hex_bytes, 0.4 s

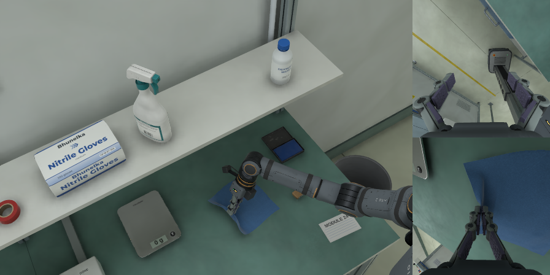R 6 1426 685, -32 91 -27, 69 42 58, 2. L 20 1000 8, 0 100 0, 27 0 96, 106. Camera 1469, -5 82 57, 100 6 0

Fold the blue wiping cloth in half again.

7F5A776BB912804803FFF7FB7FB7FF8008007FF000
